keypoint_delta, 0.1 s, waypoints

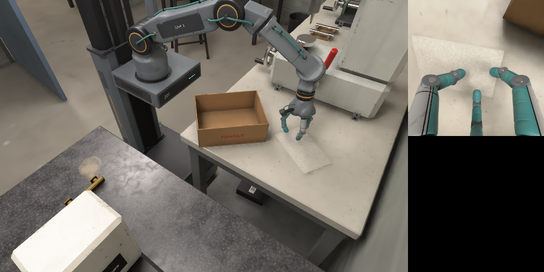R 330 734 691, -1 98 -17, 3 17 98, 51, tips 0 -31 147, 31 20 149, -27 18 148. Camera 771, -2 73 68, 100 3 0

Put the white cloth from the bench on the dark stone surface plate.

R509488493498501503499500494t500500500i497497498m500498499
